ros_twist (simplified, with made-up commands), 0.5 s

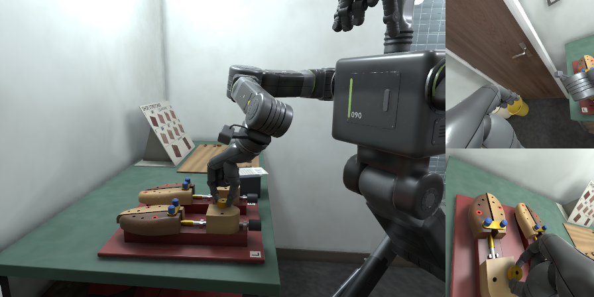R 495 -4 105, 0 0 -100, 41 -91 0, 9, tips 15 30 124, 16 65 125, 7 44 67, -10 40 60, -21 40 54. L 358 226 445, 0 0 -100, -100 -10 0, 96, tips 15 12 123, 21 -106 124, 4 -106 125, -13 -107 122, -28 -104 102. Base. Camera 736 568 361, -38 -90 -22, -92 39 0

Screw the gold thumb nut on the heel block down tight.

right_twist: {linear: {x: -0.001, y: 0.002, z: 0.000}, angular: {x: 0.00, y: 0.00, z: -1.38}}
right_gripper: {position: 0.000}
right_thumb: {thumb_x: 0.000, thumb_y: 0.000, thumb_z: 0.000}
right_index: {index_x: 0.000, index_y: 0.000, index_z: 0.000}
right_middle: {middle_x: 0.000, middle_y: 0.000, middle_z: -0.008}
right_ring: {ring_x: 0.000, ring_y: 0.002, ring_z: -0.005}
right_little: {little_x: -0.001, little_y: 0.001, little_z: -0.004}
left_twist: {linear: {x: 0.001, y: 0.000, z: 0.000}, angular: {x: 0.00, y: 0.00, z: 0.00}}
left_gripper: {position: 0.096}
left_thumb: {thumb_x: 0.000, thumb_y: 0.000, thumb_z: 0.000}
left_index: {index_x: 0.000, index_y: 0.000, index_z: 0.000}
left_middle: {middle_x: 0.000, middle_y: 0.000, middle_z: 0.000}
left_ring: {ring_x: 0.000, ring_y: 0.000, ring_z: 0.000}
left_little: {little_x: 0.000, little_y: 0.000, little_z: 0.000}
cmd_vel: {linear: {x: 0.000, y: 0.000}, angular: {z: 0.000}}
